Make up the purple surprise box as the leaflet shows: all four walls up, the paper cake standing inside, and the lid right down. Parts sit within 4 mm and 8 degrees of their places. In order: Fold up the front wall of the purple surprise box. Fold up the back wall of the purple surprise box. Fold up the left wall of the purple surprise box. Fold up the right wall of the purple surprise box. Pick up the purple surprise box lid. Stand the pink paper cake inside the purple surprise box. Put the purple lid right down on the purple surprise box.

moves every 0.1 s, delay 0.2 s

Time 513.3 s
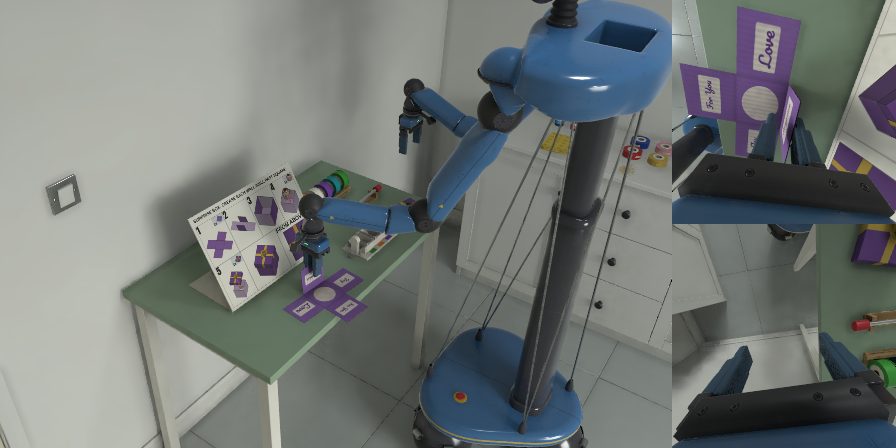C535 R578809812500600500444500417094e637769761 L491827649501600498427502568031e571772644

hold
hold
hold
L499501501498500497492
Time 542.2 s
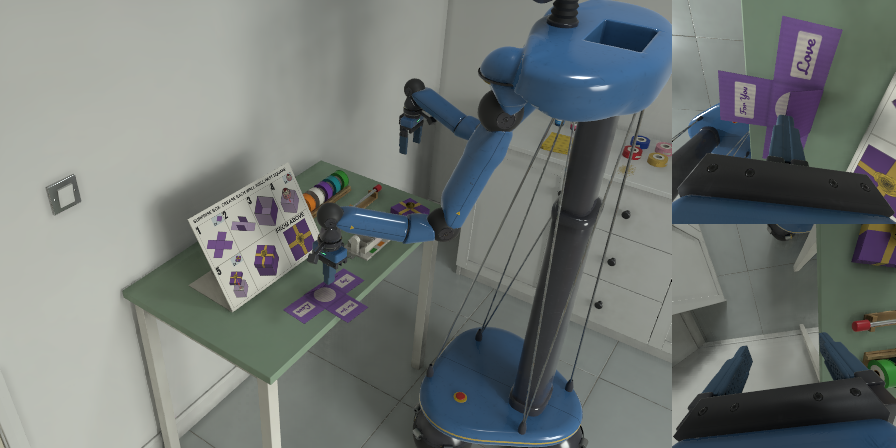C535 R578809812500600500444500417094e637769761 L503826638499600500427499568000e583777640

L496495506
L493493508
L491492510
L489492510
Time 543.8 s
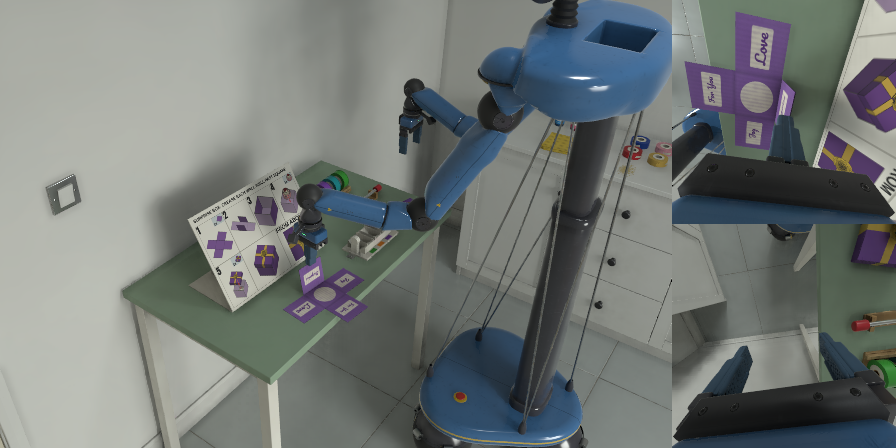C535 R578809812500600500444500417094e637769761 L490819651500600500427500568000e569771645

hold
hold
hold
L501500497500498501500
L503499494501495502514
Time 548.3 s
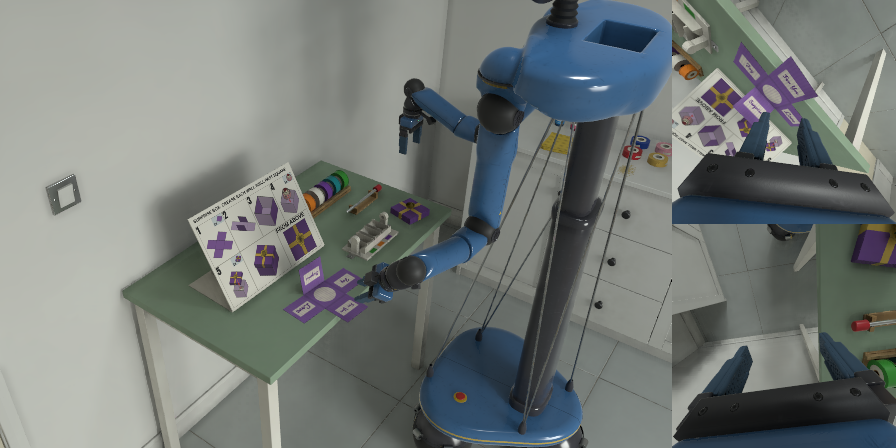C535 R578809812500600500444500417094e637769761 L525816613448570549485549414040e611781642

L505507497513490496500
L505508497513491496500
L504508497514491497500
L503508497514490497500
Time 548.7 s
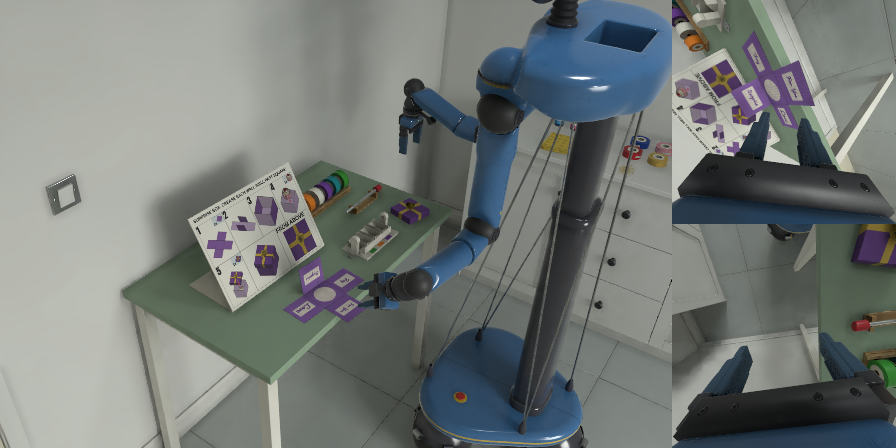C535 R578809812500600500444500417094e637769761 L527819611444563553502565424040e611781642

L504508498514490496500
L505508500514491497500
L505509501515492497500
L505510502515493497500
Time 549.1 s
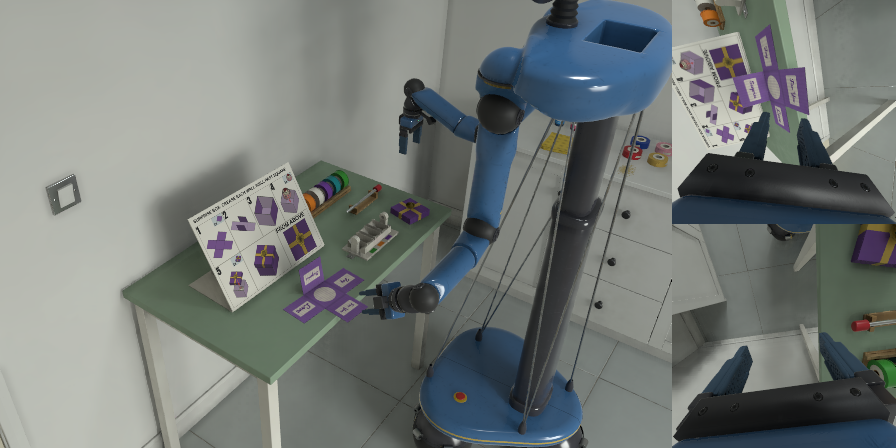C535 R578809812500600500444500417094e637769761 L528822610439554557516579441040e611781641

L505512505515494498500
L506514508516494498500
L505515511516495499500
L503517513516497501500
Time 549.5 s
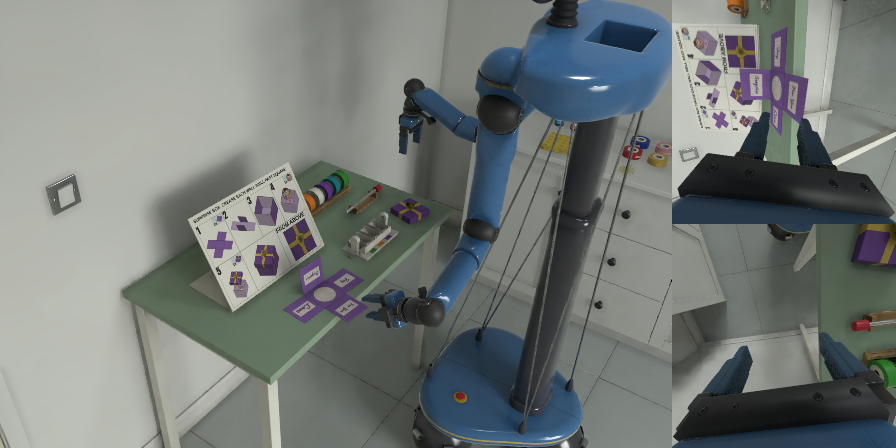C535 R578809812500600500444500417094e637769761 L531827611434543561525590463040e610781641

L499519509515499505500
L496518503513499509500
L495513499508499511500
L495509497503500511500
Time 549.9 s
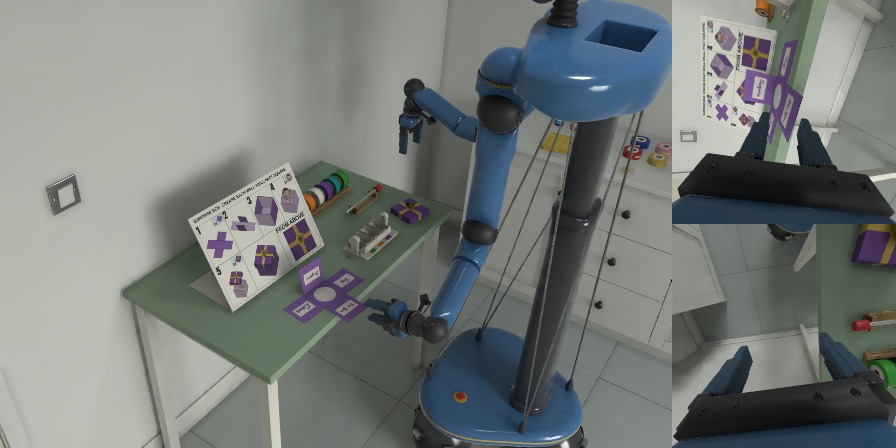C535 R578809812500600500444500417094e637769761 L532835616430526567524596488040e608781637

L496505498500501509500
L497503500500500507500
L496504504501500505500
L493506507502500504492
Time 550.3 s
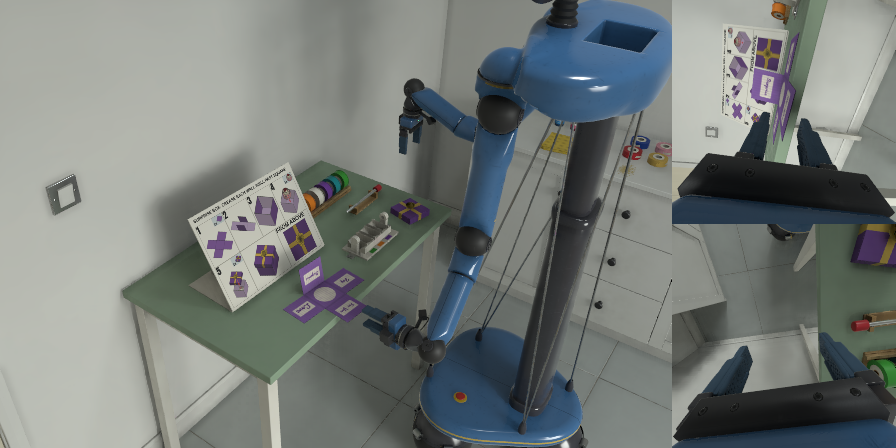C535 R578809812500600500444500417094e637769761 L529839615427509568508600496040e602779626

L490506509502500503500
L489504509502500502484
L490501508
L491500508501500500476
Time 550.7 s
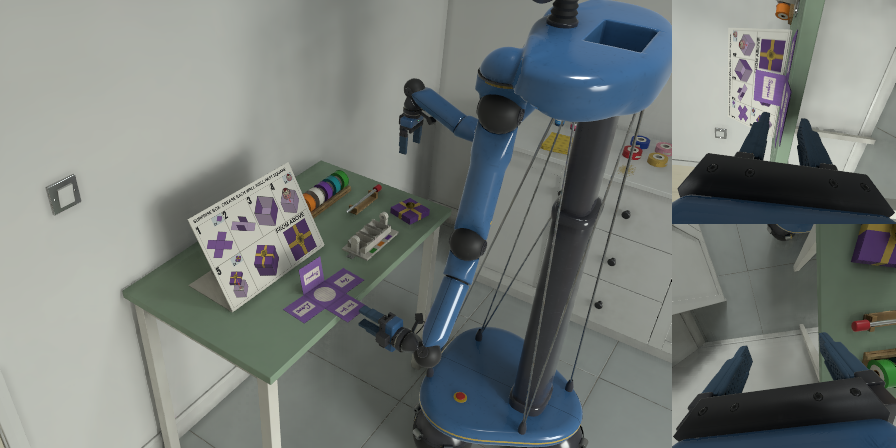C535 R578809812500600500444500417094e637769761 L526841618427502568501600498040e597777620

L493500507
L495500504
L498500502
hold
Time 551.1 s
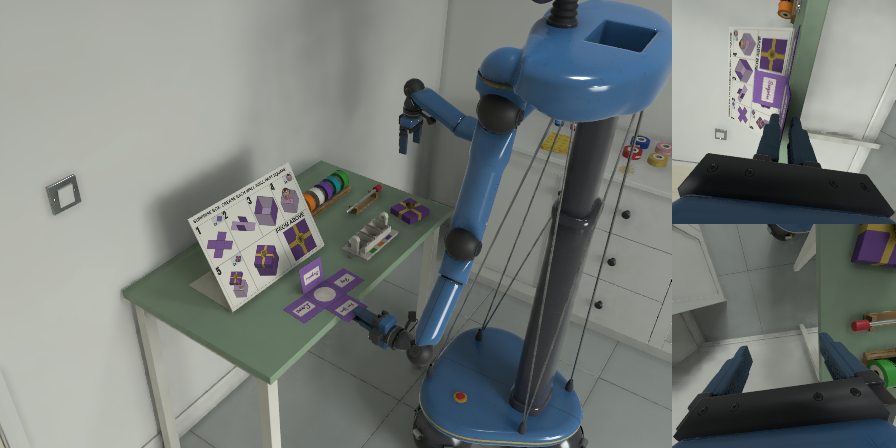C535 R578809812500600500444500417094e637769761 L522841622427500568500600500016e593776619

L500500500
L500500500500500500484
hold
hold
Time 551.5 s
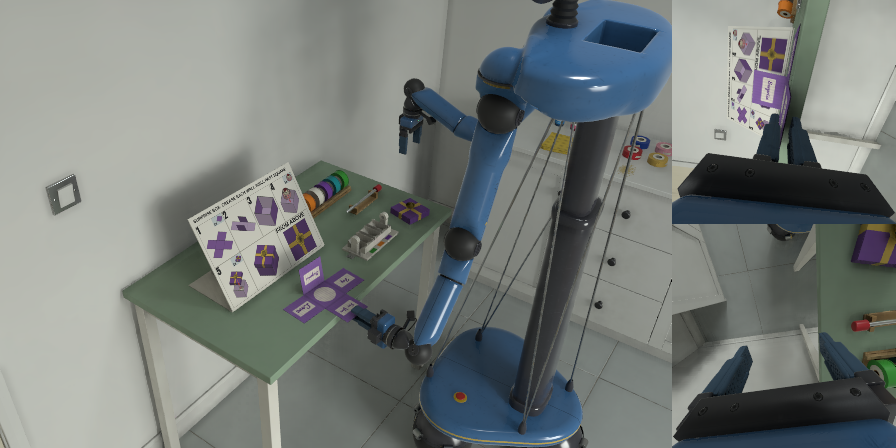C535 R578809812500600500444500417094e637769761 L522842622427500568500600500016e593776619

hold
hold
hold
hold
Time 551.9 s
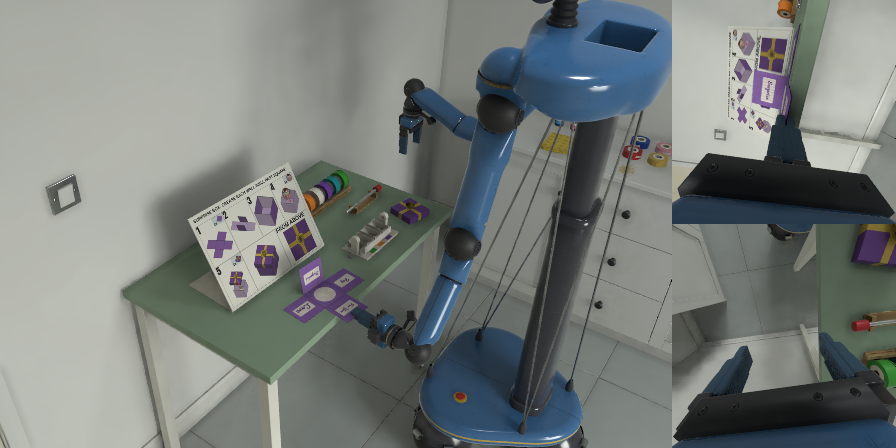C535 R578809812500600500444500417094e637769761 L522842622427500568500600500001e593776619

hold
L501498499497500497500
L501495499494500494500
L501494500493500492500
L500494500493500492500
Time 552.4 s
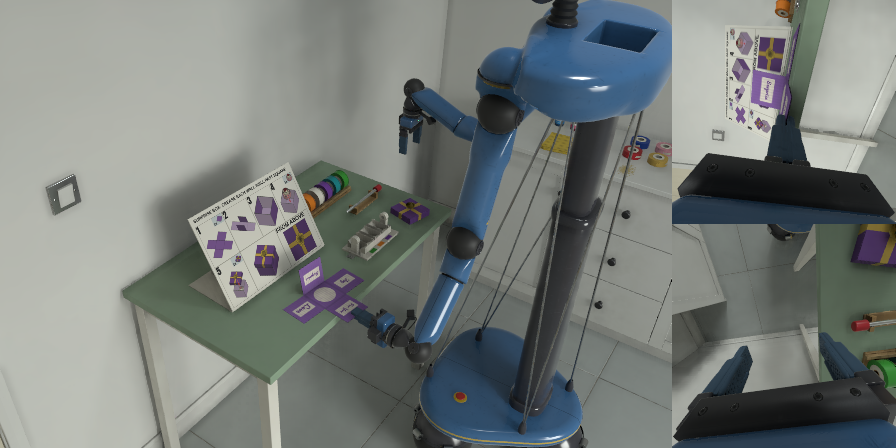C535 R578809812500600500444500417094e637769761 L522841622427504568503600497000e595777622

L500494500493500492500
L500494500492500492500
L500494500492500492500
L499494501492500491500
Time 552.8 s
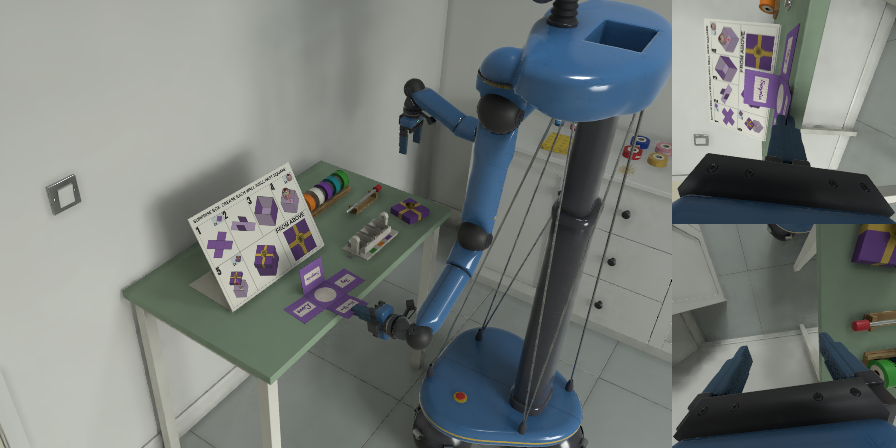C535 R578809812500600500444500417094e637769761 L522838622429521567515598486000e604780633

L498494502492500491500
L498494503492500491500
L497494503491500491500
L497494503491500491500
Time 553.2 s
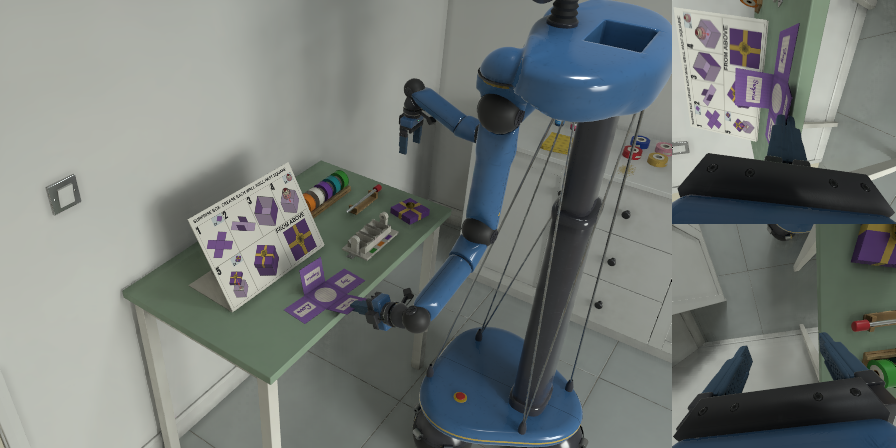C535 R578809812500600500444500417094e637769761 L521835622432538563528593474000e609781640

L497494503491500491500
L496494503491500490500
L496494503491500490500
L496494504491500490500
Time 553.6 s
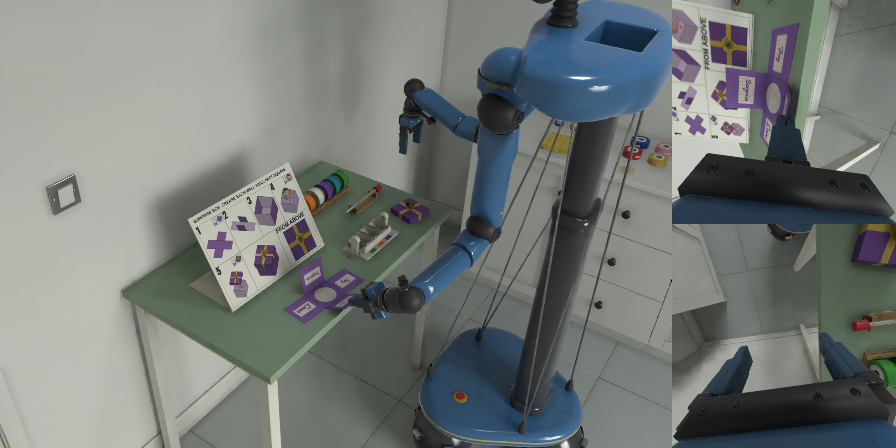C535 R578809812500600500444500417094e637769761 L520832624439555557540584462000e613781643

L496494504491500490500
L496494503490500490500
L495495504490500489500
L495496505489501488500
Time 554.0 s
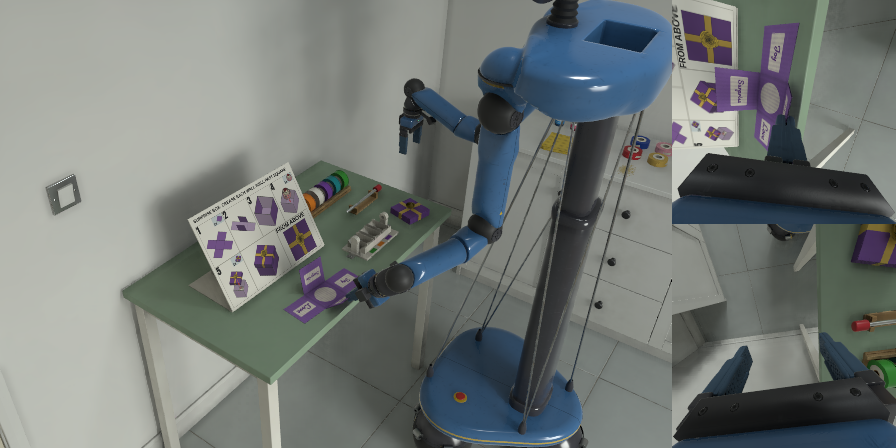C535 R578809812500600500444500417094e637769761 L518829625449571548552570452000e614781643

L494496505489501487500
L494496506488501486500
L493496506487501486500
L493497506488501487500
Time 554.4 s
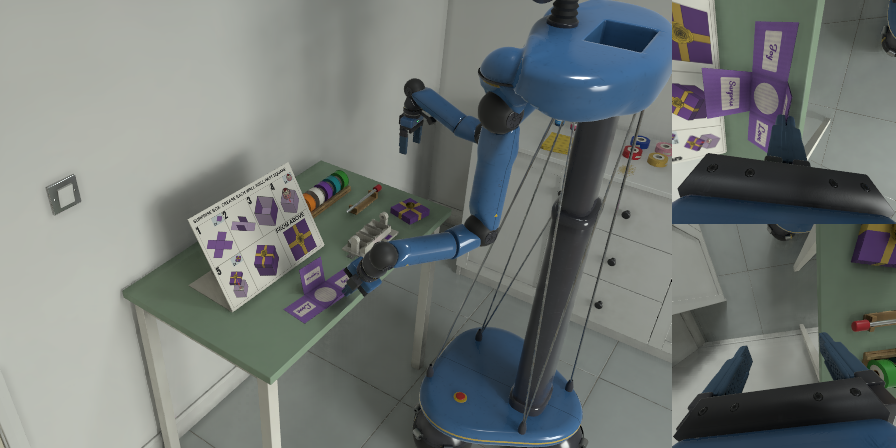C535 R578809812500600500444500417094e637769761 L516827627463586535563551441000e610781641

L492498505489501487500
L492498505489502487500
L492499505489502489500
L493500505491502491500
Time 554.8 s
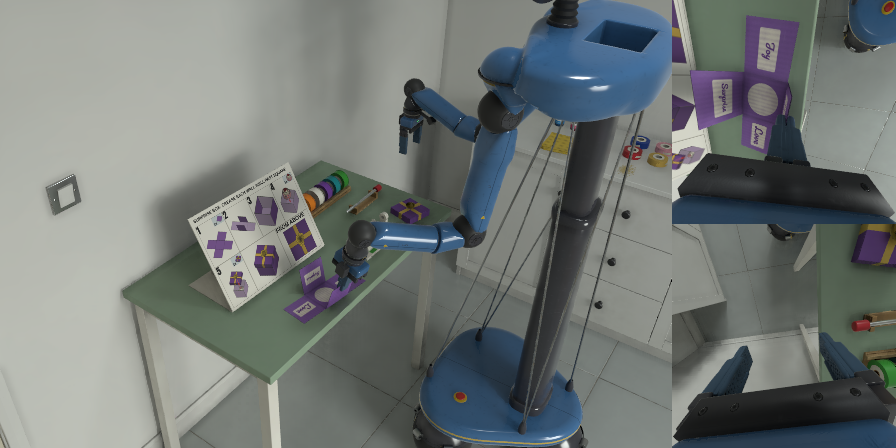C535 R578809812500600500444500417094e637769761 L513825630482597518570526433000e601780639

L494500503493502492500
L495500502494502494500
L496501500496503496500
L497501499498504497500
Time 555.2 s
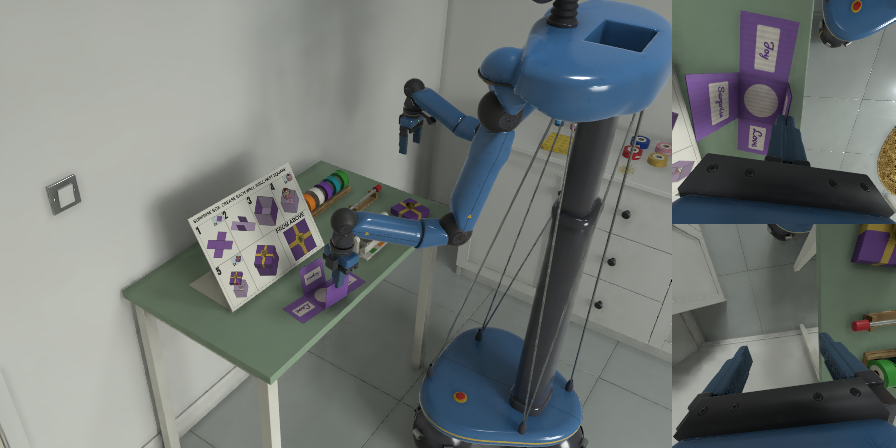C535 R578809812500600500444500417094e637769761 L510824632495600505570507429000e591779639

L497501499499506498500
L497501498499509499500
L496501498499512499500
L495501497499514500500
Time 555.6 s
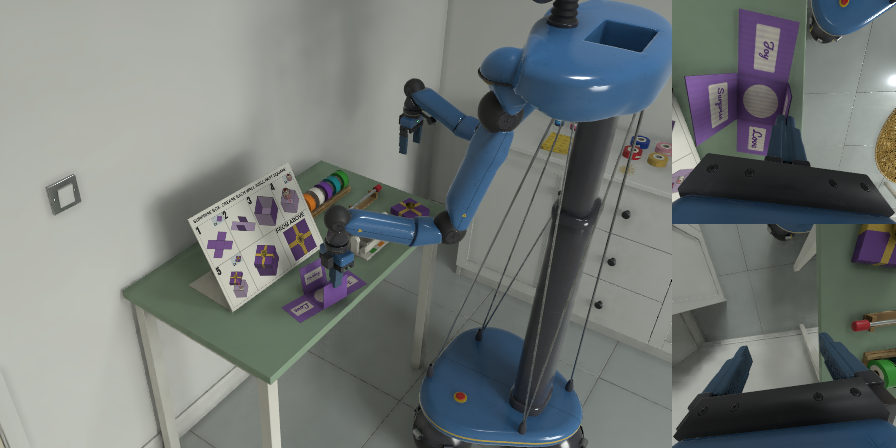C535 R578809812500600500444500417094e637769761 L508824631499600502564502423000e587778639

L494501497500515500500
L494501497500517499500
L493501497499518499500
L493501498499519500500
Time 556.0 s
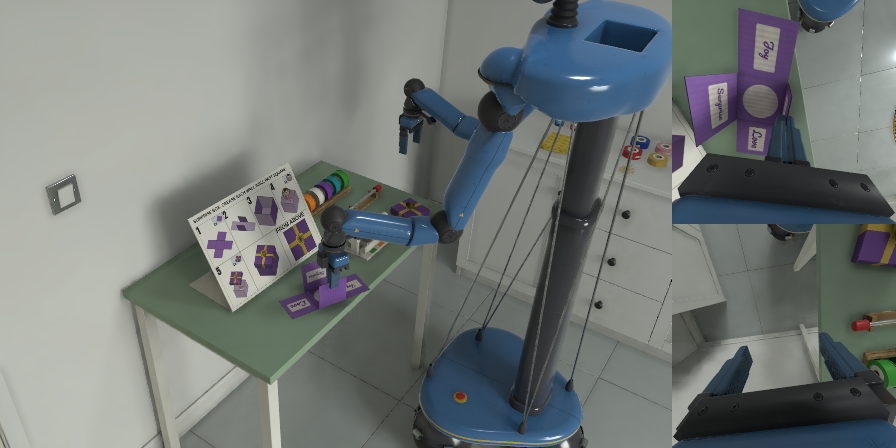C535 R578809812500600500444500417094e637769761 L506824630500600500547500412000e585777639

L493501499499519500500
L493502499499519500500
L492502499500519500500
L492501500499518500500
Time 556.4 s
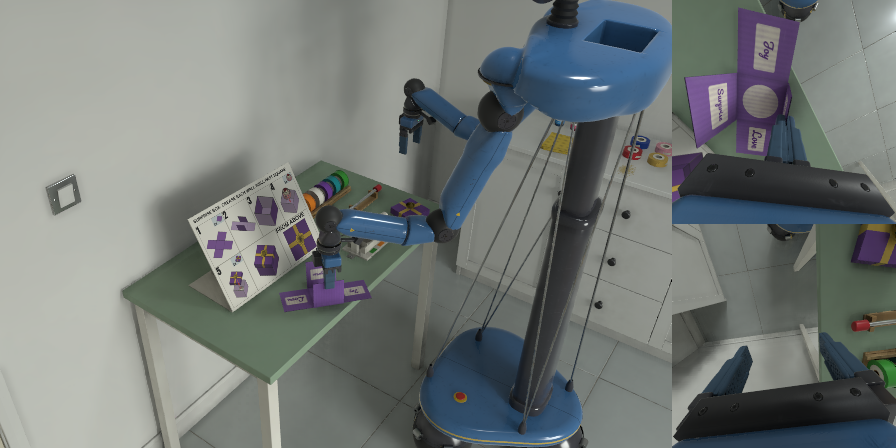C535 R578809812500600500444500417094e637769761 L503824629501600498520498402000e582776638

L492501501499517500500
L493501501499516500500
L494501501498516500500
L494501502498517500500
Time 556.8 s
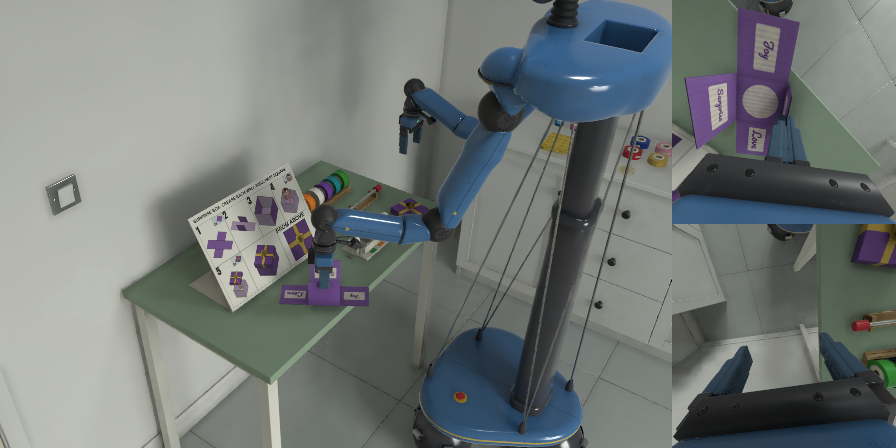C535 R578809812500600500444500417094e637769761 L500824629500600497493497400000e579775639

L494501503498518500500
L494502504498518501500
L494502505498518501500
L495501505498518501500
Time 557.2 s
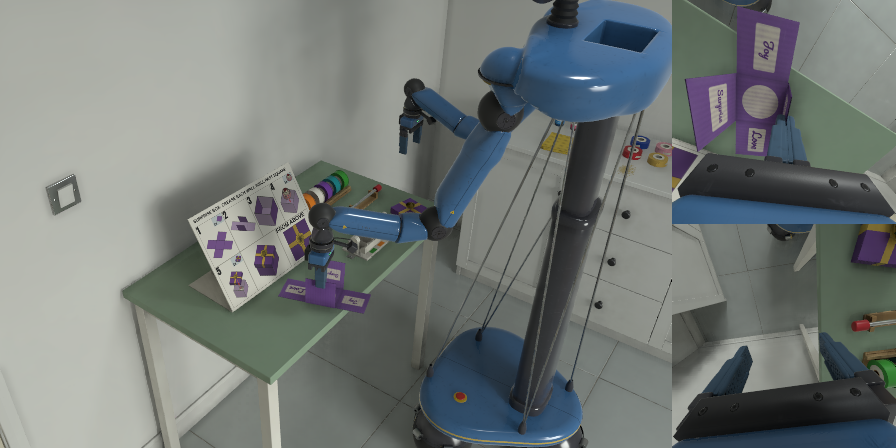C535 R578809812500600500444500417094e637769761 L497824630498600493468493406000e578775639

L495501505498517501500
L496501505498515501500
L497501505498513501500
L498501504498511502500
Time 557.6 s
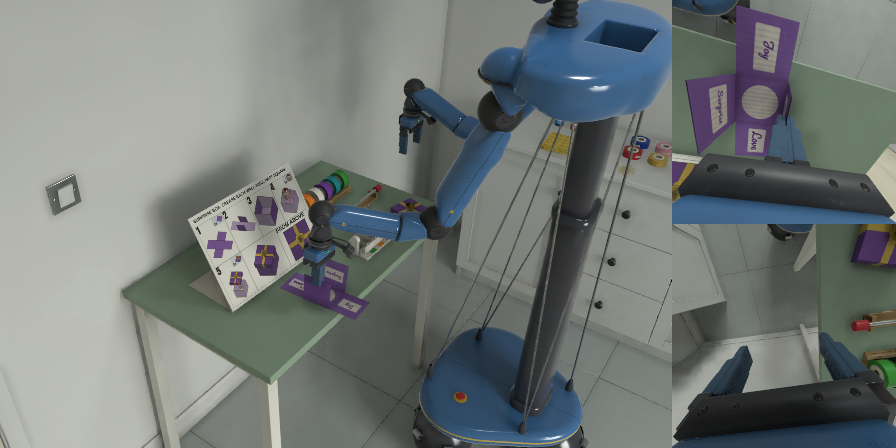C535 R578809812500600500444500417094e637769761 L495824632494599491445489417000e578775640

L499501503497508502500
L501500503497505502500
L502501503497502503500
L502502502496501504500
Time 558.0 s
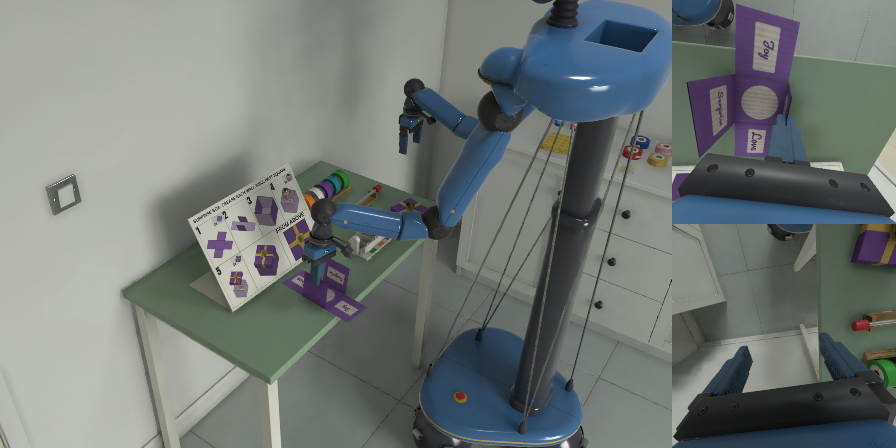C535 R578809812500600500444500417094e637769761 L494824634490599488433484427000e579775641

L503502502494500505500
L504503503493500506500
L504503504492500507500
L504504505492500507500
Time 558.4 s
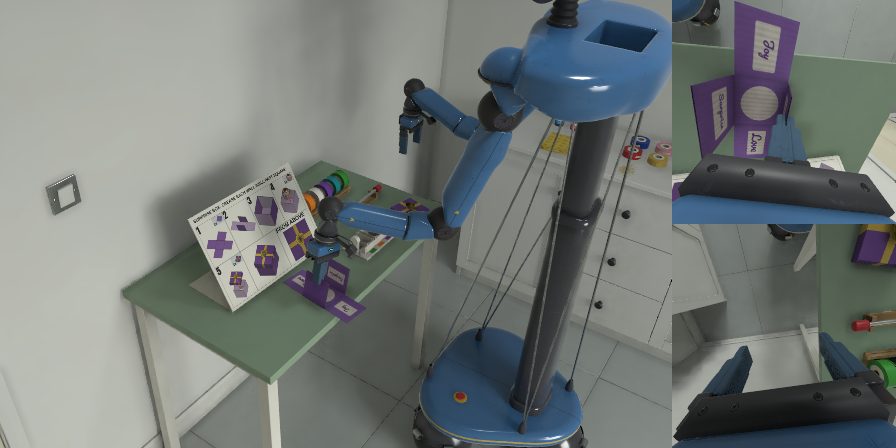C535 R578809812500600500444500417094e637769761 L495825635483597481434474430000e584777642

L505505505491500508500
L505505504491500508500
L506505505491500508500
L506506506490500509500
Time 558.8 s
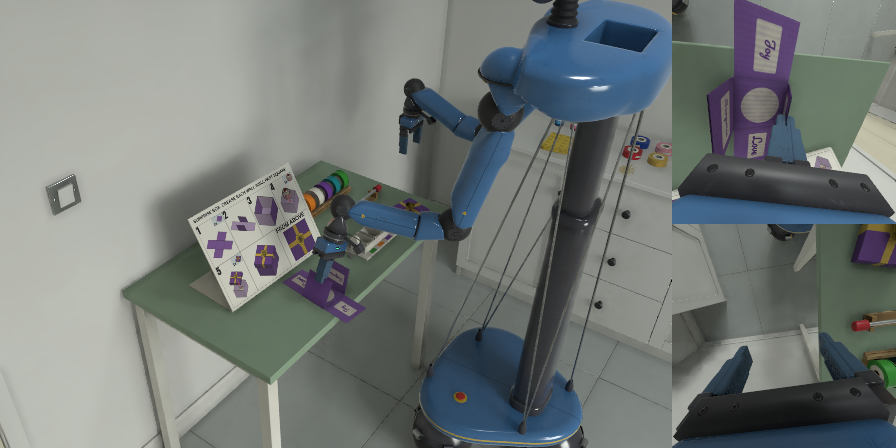C535 R578809812500600500444500417094e637769761 L497826637471590468438457434000e592779644

L506507506490500509500
L505506505491499508500
L504505503495500505500
hold
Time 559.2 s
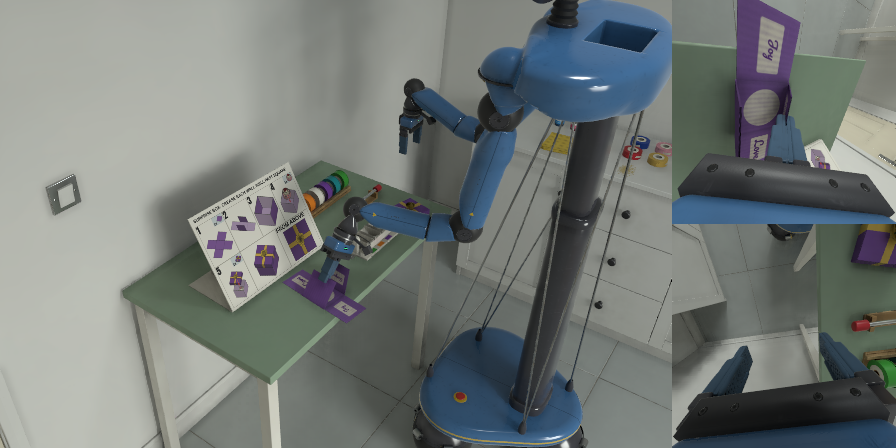C535 R578809812500600500444500417094e637769761 L499828640458579455446439442000e600780644

L501502500500500499500
hold
hold
L502503501498499502500
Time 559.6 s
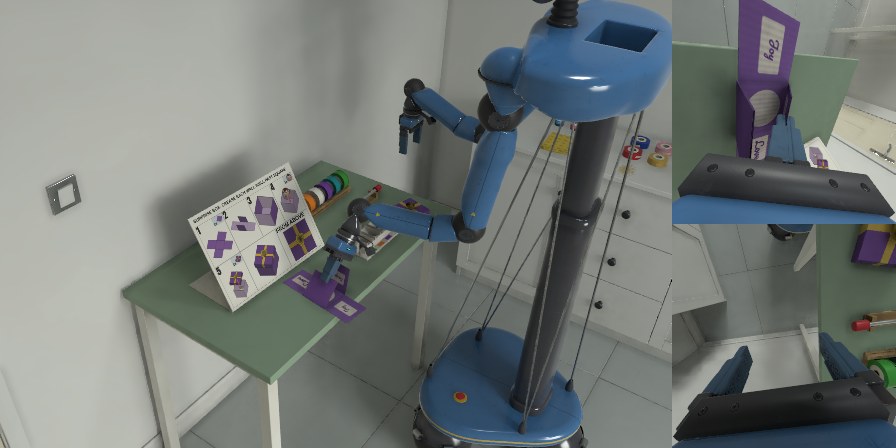C535 R578809812500600500444500417094e637769761 L500828640456576452448435445000e602781644

L503505502495499505500
L503505503493499505500
L502505503494500505500
L502506502495500504500
